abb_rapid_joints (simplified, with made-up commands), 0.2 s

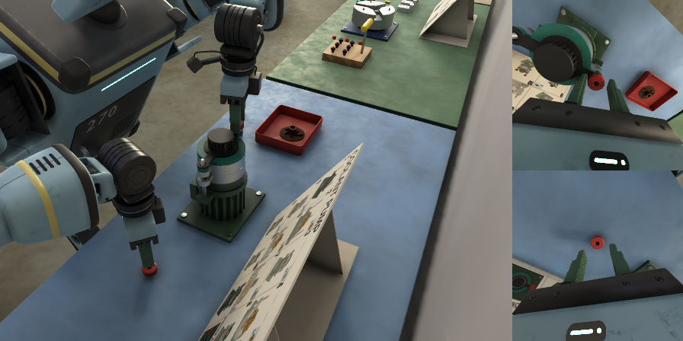R joints 128 61 -100 133 -89 85 -158, 382 -249 66, 0 0 -100, -76 64 0, 42. L joints 154 21 -105 109 120 -79 100, 413 46 199, 0 0 -100, -31 95 0, 37. Torso joints 367. Base. Camera 793 -614 707, -34 68 -65, 88 47 3
T_ROB_R: MoveAbsJ [128.2,61.3,-100.1,133.1,-89.2,85.2,-158.3], v10, fine, tool0;
T_ROB_R: g_MoveTo 42.4;
T_ROB_L: MoveAbsJ [153.8,20.8,-104.7,109.3,119.9,-79.1,99.7], v10, fine, tool0;
T_ROB_L: g_MoveTo 37.0;
Set_torso [367.1];
Set_base [0.0,0.0,0.0];

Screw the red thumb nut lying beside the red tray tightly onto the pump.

T_ROB_R: MoveAbsJ [127.3,61.2,-100.5,133.1,-90.4,84.6,-158.2], v40, fine, tool0;
T_ROB_L: g_MoveTo 0.0;
Set_base [0.0,-0.1,0.0];
